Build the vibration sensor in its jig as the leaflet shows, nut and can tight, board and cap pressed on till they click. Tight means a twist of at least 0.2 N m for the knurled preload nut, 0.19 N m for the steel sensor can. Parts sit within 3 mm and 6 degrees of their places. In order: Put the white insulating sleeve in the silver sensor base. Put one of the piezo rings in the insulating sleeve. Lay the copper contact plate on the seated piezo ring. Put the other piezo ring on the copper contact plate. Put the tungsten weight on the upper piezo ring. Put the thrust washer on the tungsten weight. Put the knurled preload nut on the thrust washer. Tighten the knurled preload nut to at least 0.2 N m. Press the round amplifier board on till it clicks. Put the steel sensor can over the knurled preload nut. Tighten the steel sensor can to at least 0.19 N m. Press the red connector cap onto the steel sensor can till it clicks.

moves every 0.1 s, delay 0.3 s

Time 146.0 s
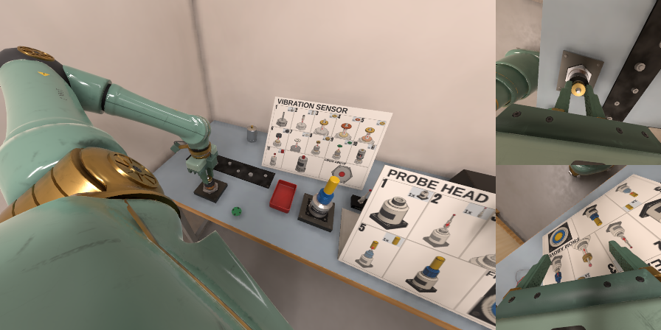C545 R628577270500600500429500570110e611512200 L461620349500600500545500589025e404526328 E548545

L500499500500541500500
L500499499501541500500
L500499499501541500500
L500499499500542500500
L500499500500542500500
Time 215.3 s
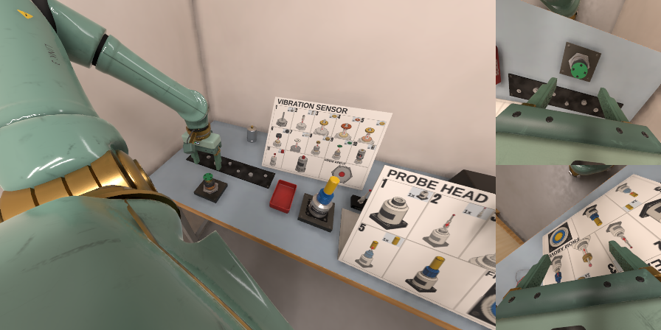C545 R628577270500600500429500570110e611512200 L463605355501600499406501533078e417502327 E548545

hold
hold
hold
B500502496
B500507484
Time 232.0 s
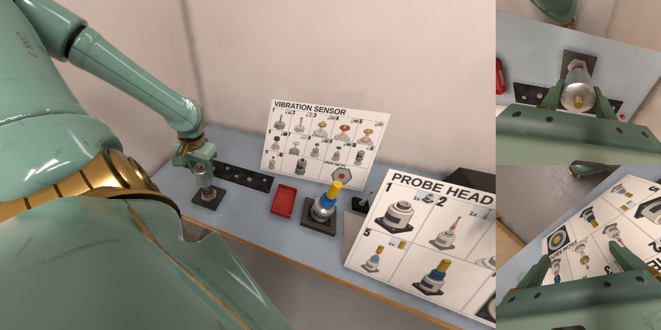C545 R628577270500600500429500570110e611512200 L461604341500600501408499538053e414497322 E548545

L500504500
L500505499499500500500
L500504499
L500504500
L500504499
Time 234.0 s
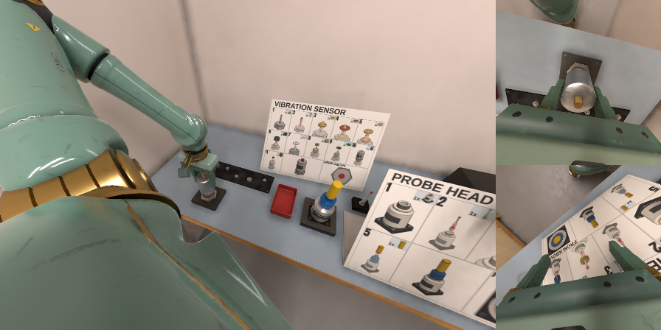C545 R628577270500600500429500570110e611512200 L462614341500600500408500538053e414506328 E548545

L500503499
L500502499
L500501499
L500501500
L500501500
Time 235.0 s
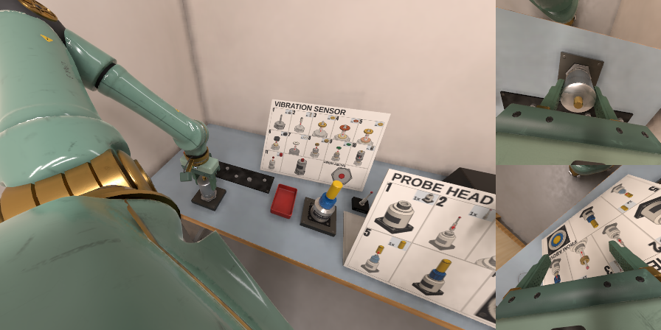C545 R628577270500600500429500570110e611512200 L462618341500600500408500538053e414510330 E548545

hold
L499499499
hold
L499500499
L500501499
L500501498
L500500499
L500500499
L499500500
L499500500
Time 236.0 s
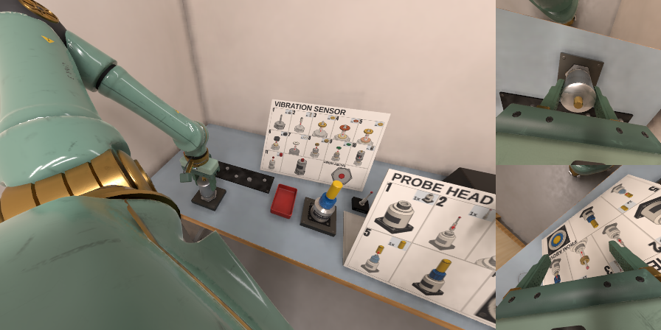C545 R628577270500600500429500570110e611512200 L462619341500600500408500538053e414510330 E548545

L499500500
hold
L500500499
hold
hold
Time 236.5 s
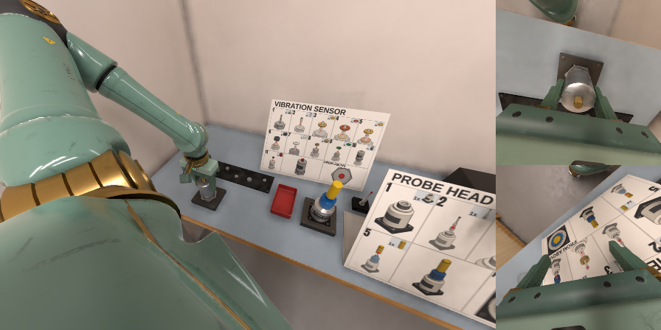C545 R628577270500600500429500570110e611512200 L461620341500600500408500538053e414511331 E548545

L500500500
L501500500
L501500500
hold
L499500499
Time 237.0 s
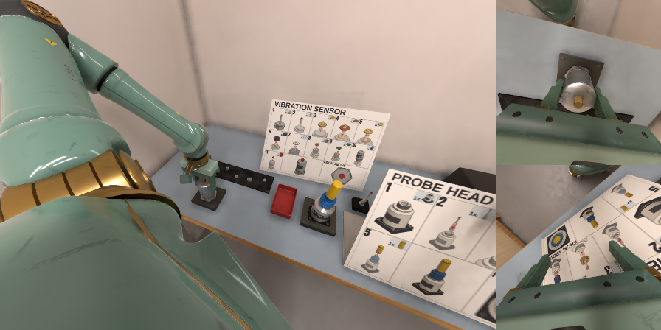C545 R628577270500600500429500570110e611512200 L461620341500600500408500538053e414511331 E548545

hold
hold
hold
hold
hold
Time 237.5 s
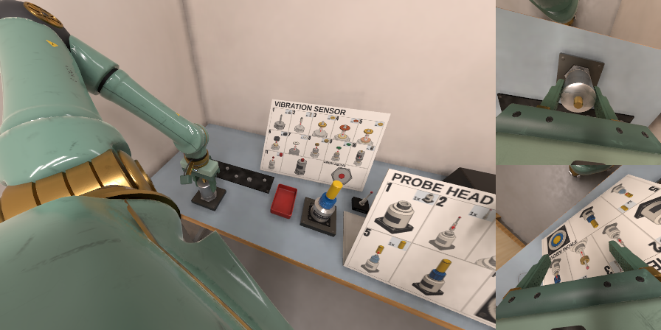C545 R628577270500600500429500570110e611512200 L461621341500600500408500538053e414512331 E548545

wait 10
L499499499501503500500
L499499499501509500500
L499499499500514500500
L500498499500516500500
L500498499500516500500
L500498499500516500500
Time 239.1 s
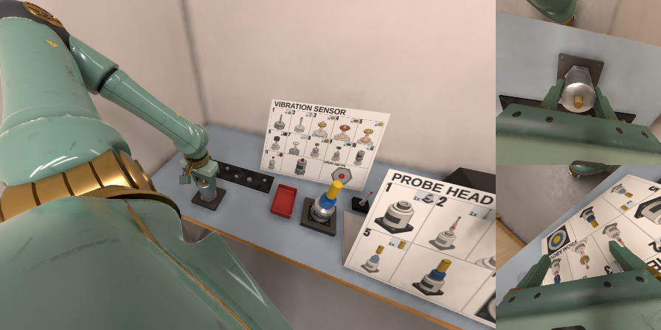C545 R628577270500600500429500570110e611512200 L461621341501600500410500543053e413512331 E548545

L500498499500516500500
L500498499500516500500
L500498499500516500500
L500498499500516500500
L500498499501516500500
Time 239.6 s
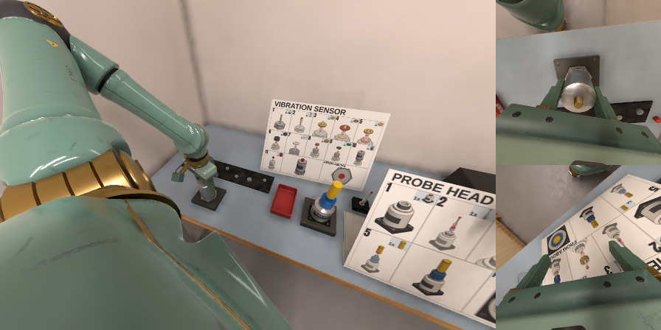C545 R628577270500600500429500570110e611512200 L461621340500600500426500567053e414512331 E548545

L500498499501516500500
L500498499500516500500
L500498499500516500500
L500498498500515500500
L500498498500516500500
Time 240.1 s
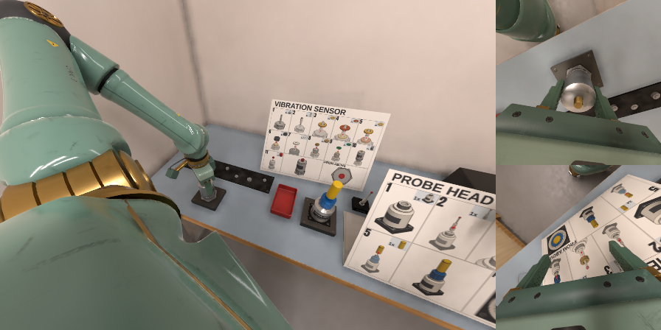C545 R628577270500600500429500570110e611512200 L461621340500600500448500586053e414512331 E548545

L500498499500516500500
L500498499500516500500
L500498498500513500500
L500498498500507500500
hold
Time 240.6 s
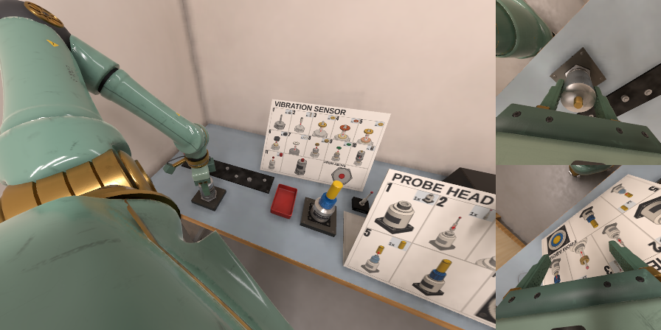C545 R628577270500600500429500570110e611512200 L461621340500600500475500597053e414512331 E548545

hold
L500498498500506500500
L500498499500521500500
L500498499500533500500
L500498499500538500500
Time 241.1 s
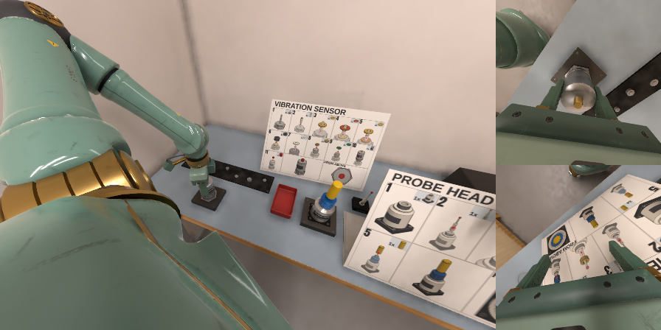C545 R628577270500600500429500570110e611512200 L461621340500600500487500599053e414512331 E548545

L500498498501538500500
L500498498501538500500
L500498498500539500500
L500498498500539501500
L500498498500539501500
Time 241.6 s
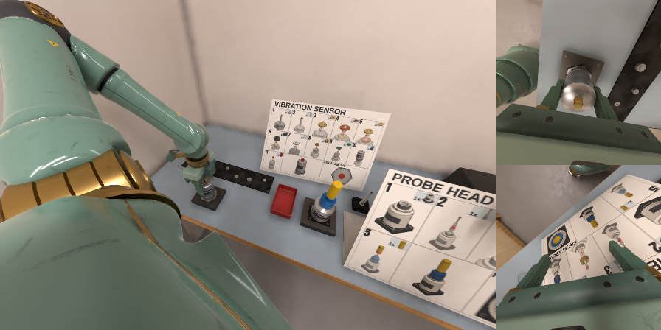C545 R628577270500600500429500570110e611512200 L461621340500600501540500592053e414512331 E548545

L500498498500539500500
L500498498500539500500
L500498498500539500500
L500498498500539501500
L500498498500539501500
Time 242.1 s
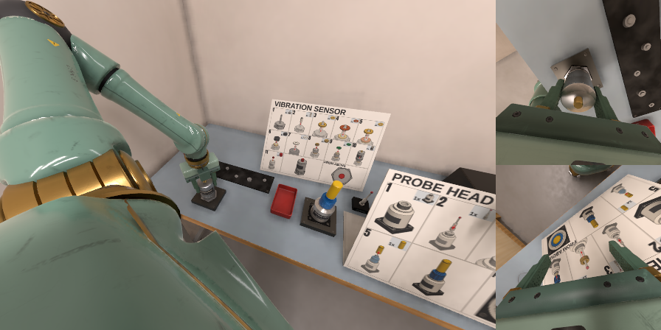C545 R628577270500600500429500570110e611512200 L461621341500600501590500544053e414511331 E548545

L500498498500538500500
L500498498500538500500
L500498498500538500500
L500498498500539501500
L500498498500539501500
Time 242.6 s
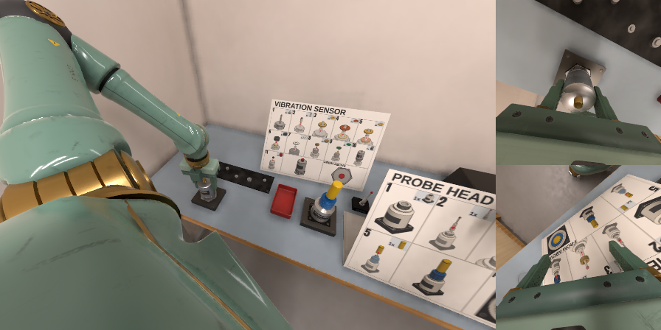C545 R628577270500600500429500570110e611512200 L461621341500600502597500474053e414511331 E548545

L499498498500539500500
L499498498500539500500
L500498498500533501500
L500498498499518501500
L499498498499506500500
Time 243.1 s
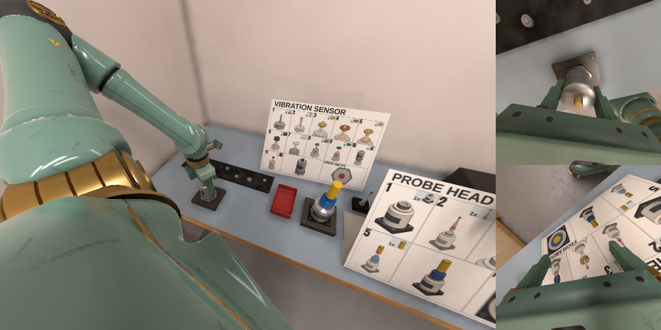C545 R628577270500600500429500570110e611512200 L461621341501600502551501414053e414511331 E548545

L499498498
L499498498500500500500
hold
hold
L500499499500500500514
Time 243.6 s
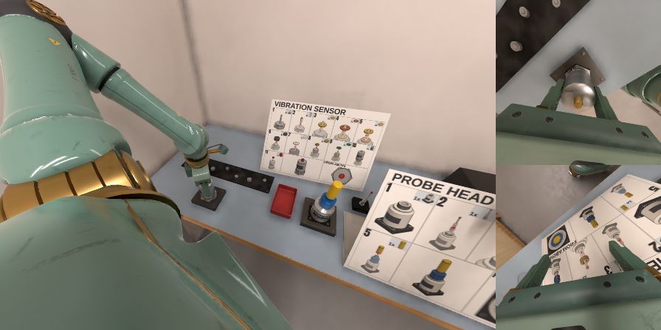C545 R628577270500600500429500570110e611512200 L461621341501600502530501405053e415511331 E548545

hold
hold
hold
hold
hold
L499500500500498500500
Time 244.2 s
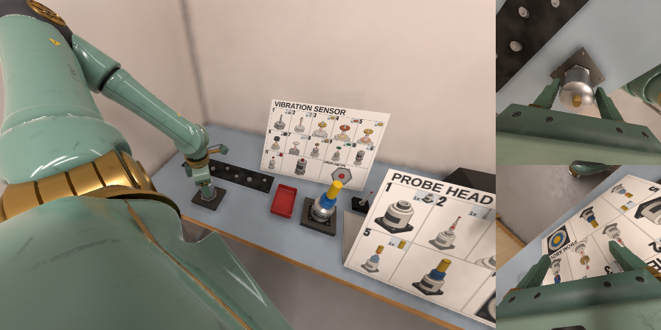C545 R628577270500600500429500570110e611512200 L461621341501600502529502404067e415511332 E548545

L499500500500480500500
L500500500500456500500
L500499500500442499500
L499499500500439499500
L499500500500437500500
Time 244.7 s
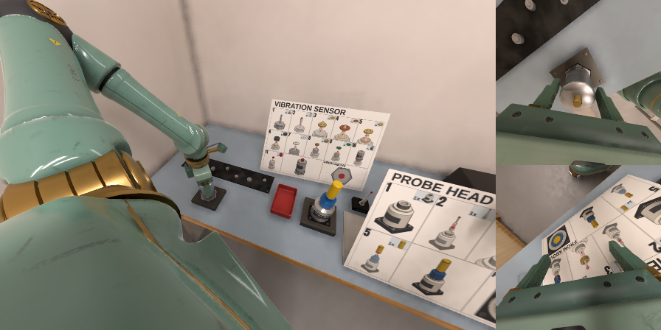C545 R628577270500600500429500570110e611512200 L461621341500600502557501418067e415511332 E548545

L500500500500437500500
L500500499500438499500
L500499499500439499500
L500499499500439500500
L500500500500438500500
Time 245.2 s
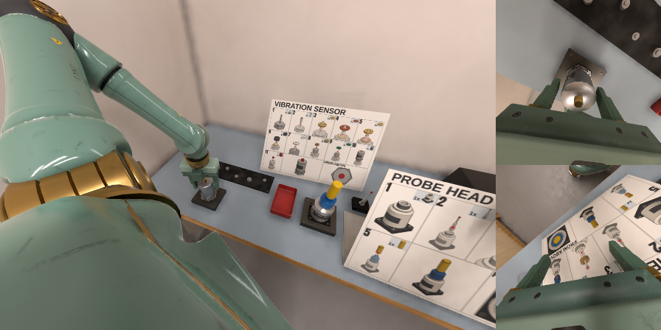C545 R628577270500600500429500570110e611512200 L461621341499600502600501505067e415511332 E548545

L499500500500438499500
L499500500500439499500
L500499499499438499500
L500499499499440499500
L500500500500458500500
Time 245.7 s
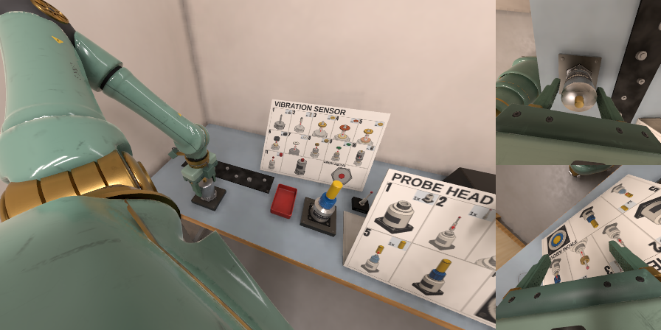C545 R628577270500600500429500570110e611512200 L461621341499600501540499592067e416510332 E548545

L500500500500482500500
hold
L499499499500500500500
L499500499
hold
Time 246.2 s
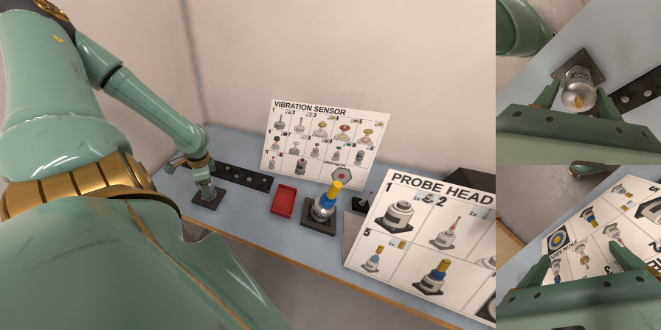C545 R628577270500600500429500570110e611512200 L461621341500600500470500595067e416510332 E548545

hold
hold
L500499500500500500493
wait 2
L500500500500500500493
hold
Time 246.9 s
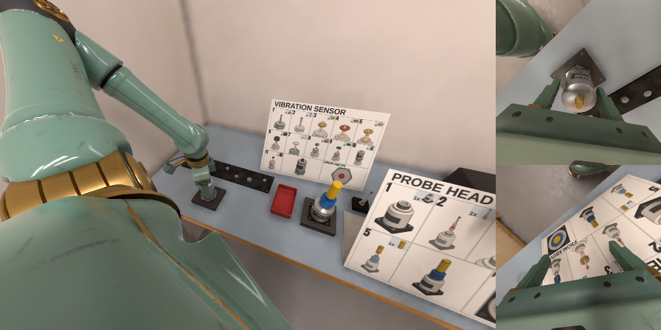C545 R628577270500600500429500570110e611512200 L461621340500600500470500596067e416509332 E548545

L500500499500500500493
hold
L500500499500500500493
hold
L500499499
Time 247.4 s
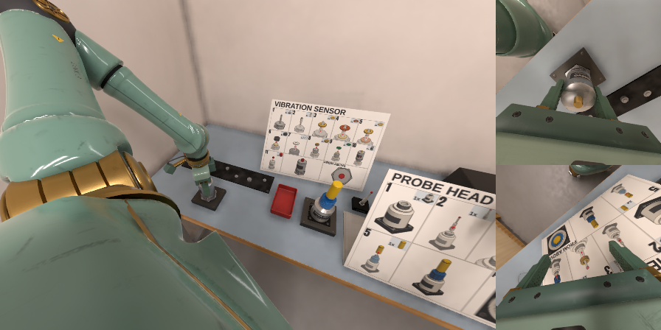C545 R628577270500600500429500570110e611512200 L461621341500600500470500595053e416510332 E548545

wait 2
L500499499500506500500
L500499500500522500500
L500499500500536500500
L500499500501541500500
L500499500501541500500
L500499500501541500500
L500499499501541501500
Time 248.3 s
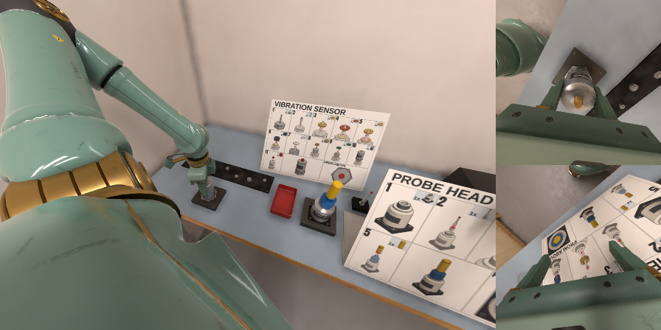C545 R628577270500600500429500570110e611512200 L461621341500600500506500600053e416510332 E548545

L500499499501542501500
L500499500500542500500
L500499500500542500500
L500499499501541500500
L500499499501541500500
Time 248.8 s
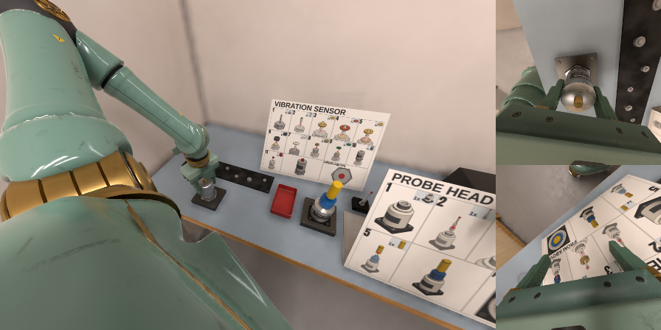C545 R628577270500600500429500570110e611512200 L461621341499600501573500569053e417510332 E548545

L500499499501542500500
L500499500501541500500
L500499500500541500500
L500499500500535501500
L500499500501520500500
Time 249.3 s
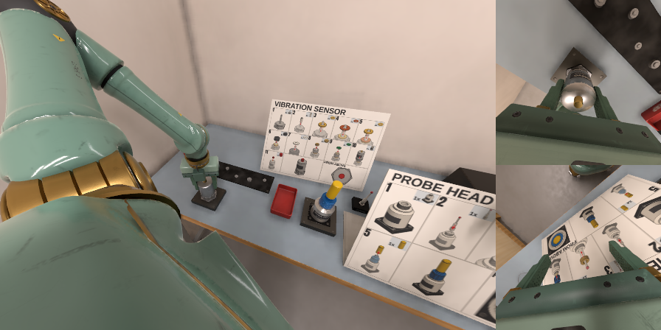C545 R628577270500600500429500570110e611512200 L461621341500600502600500500053e417509332 E548545

hold
hold
L500499500500500500514e509493502
hold
hold
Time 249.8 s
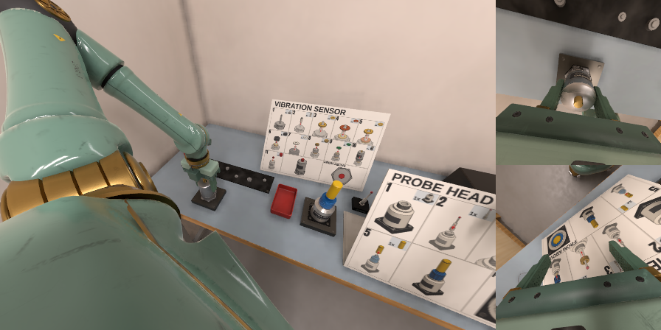C545 R628577270500600500429500570110e611512200 L461621341500600502592501461053e417509332 E548545

hold
hold
L499500499500500500493
hold
L500500500500500500493
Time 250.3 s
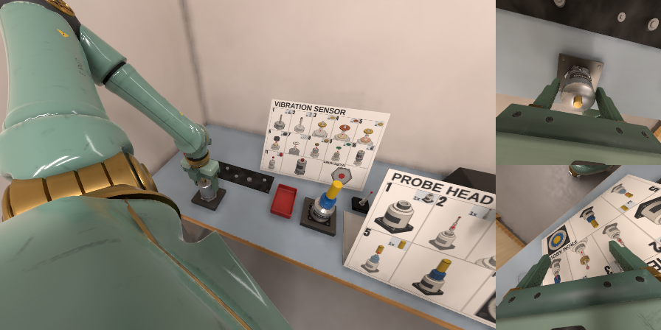C545 R628577270500600500429500570110e611512200 L461621341500600502592500461067e419507333 E548545

hold
L500500500500500500493
hold
L500499499500500500493
hold
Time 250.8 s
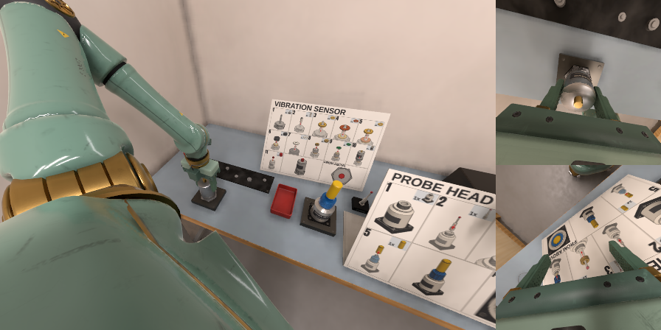C545 R628577270500600500429500570110e611512200 L461621341500600502592501461053e419507333 E548545

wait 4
L500499499500502500500
L500499499500508500500
L500499500500514500500
L499499500500516501500
L499499500501516501500
L499499500501516501500
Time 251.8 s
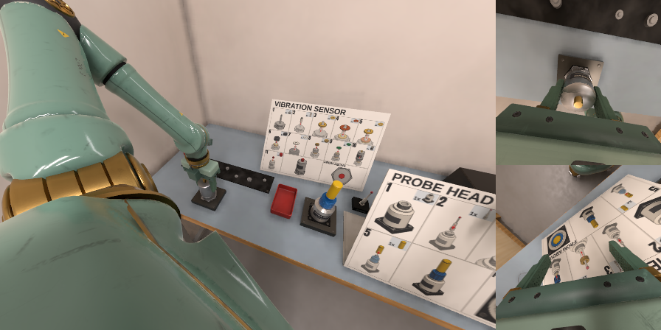C545 R628577270500600500429500570110e611512200 L461621341500600502589501454053e419507333 E548545

L499499500500516501500
L499499500500516501500
L499499500501516501500
L499499500501516501500
L499499500501516501500
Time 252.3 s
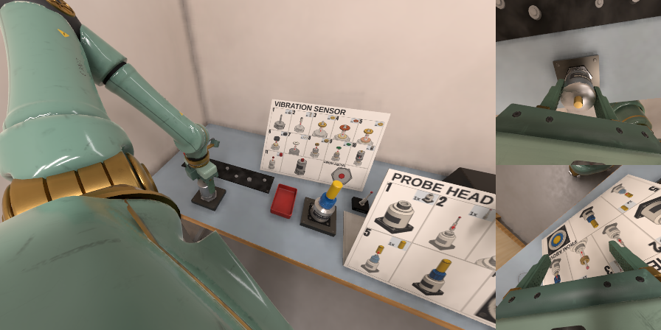C545 R628577270500600500429500570110e611512200 L461621341501600501570501428053e419507333 E548545

L499499500501516501500
L499499500501516501500
L499499500501516501500
L499499500501516501500
L499499500501513501500
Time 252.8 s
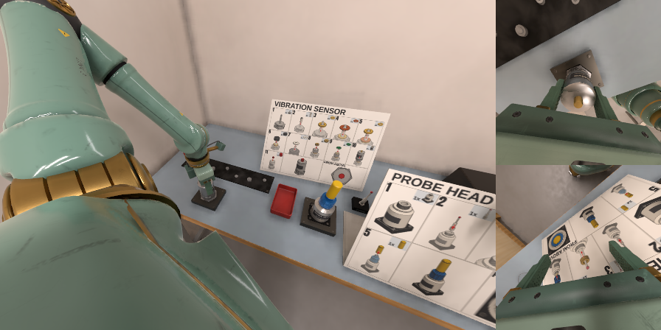C545 R628577270500600500429500570110e611512200 L461621341501600502549501413053e419507333 E548545

L499499500501507501500
hold
hold
L500500500500500500514
hold
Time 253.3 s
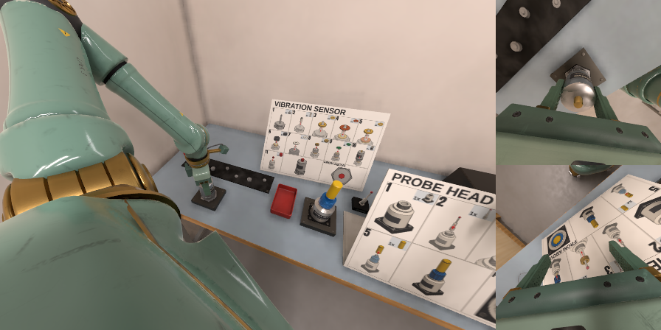C545 R628577270500600500429500570110e611512200 L461621341501600501530501405053e420507333 E548545

hold
L500499499
hold
hold
hold
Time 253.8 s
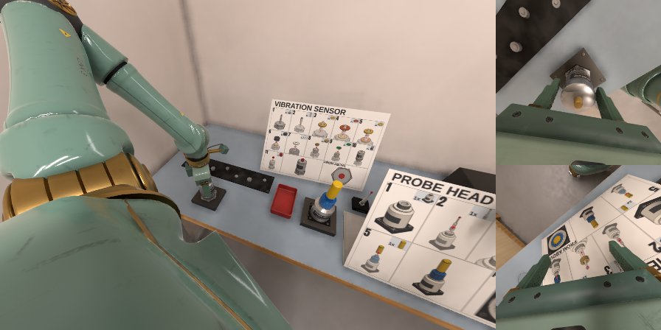C545 R628577270500600500429500570110e611512200 L461621341501600501530501405067e420507333 E548545

L499500500500491500500
L499500500500468500500
L499499500500447499500
L499499500500440499500
L500500499500439499500
L500500499500439499500
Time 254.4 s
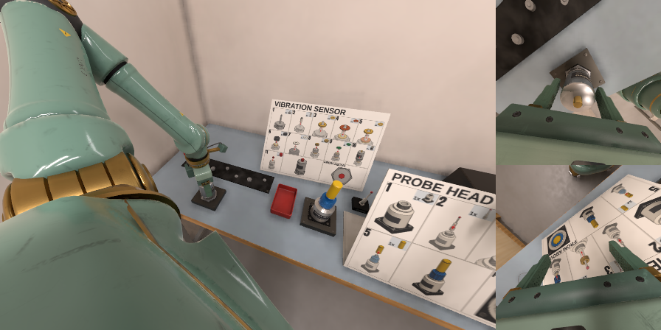C545 R628577270500600500429500570110e611512200 L461621341500600501548501412067e420507333 E548545

L500500500500437499500
L499499500500438500500
L499500500500437500500
L499500499500438499500
L500500499500439499500
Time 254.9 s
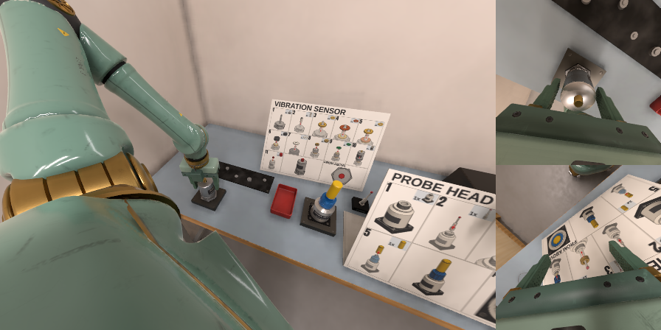C545 R628577270500600500429500570110e611512200 L461621341501600502600499503067e419507333 E548545

L500499500500438499500
L500499500500438499500
L499500500500438499500
L499500499499448499500
L500500499499470500500
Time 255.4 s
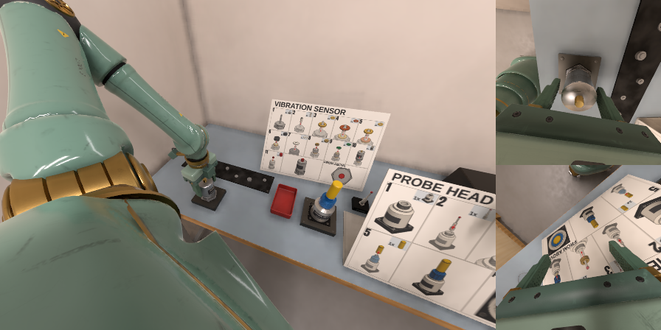C545 R628577270500600500429500570110e611512200 L461621341500600502540498592067e419507333 E548545

L500500499500490500500
L500500500
hold
hold
L500499499500500500493
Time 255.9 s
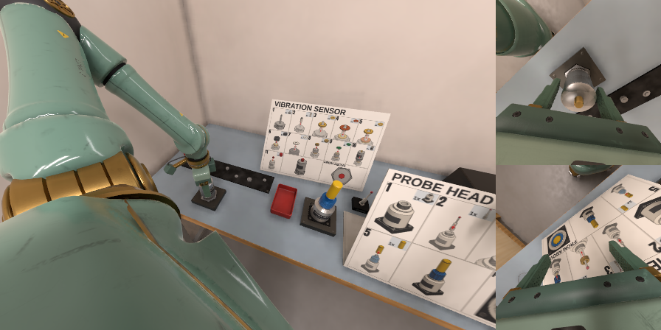C545 R628577270500600500429500570110e611512200 L461621341499600501470499595067e419508333 E548545

hold
L500500500500500500493
hold
L500500500500500500493
hold
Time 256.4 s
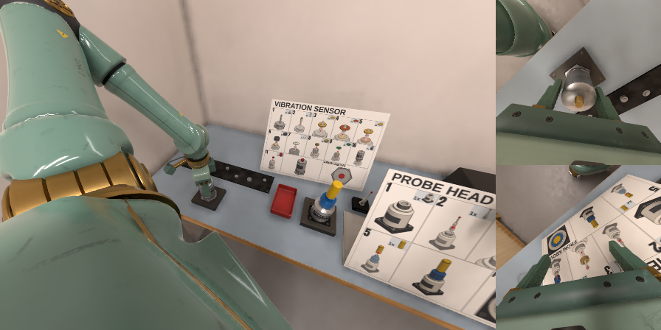C545 R628577270500600500429500570110e611512200 L461621341499600501470499595053e419508333 E548545

L500500500500500500493
hold
hold
hold
hold
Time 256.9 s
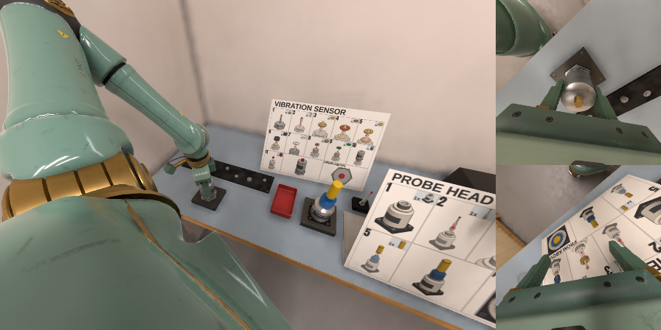C545 R628577270500600500429500570110e611512200 L461621341500600500470500595053e419508333 E548545

L499499500501507500500
L499499500501522500500
L500499500501535501500
L500499500501540501500
L500500500501541501500
L499500500501541501500
L499499500501541501500
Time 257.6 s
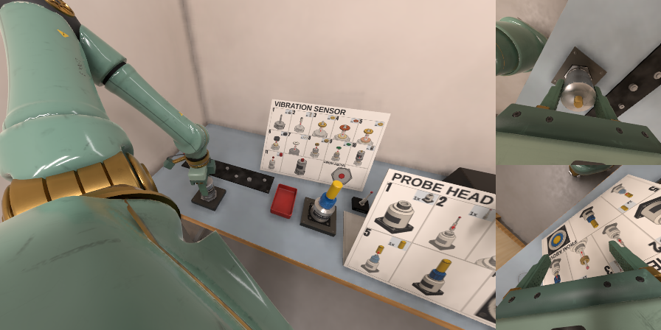C545 R628577270500600500429500570110e611512200 L461621341500600500505500600053e419507333 E548545

L499499500501541500500
L500499500501542500500
L500499500501541500500
L500499500500540501500
L500499500500541501500
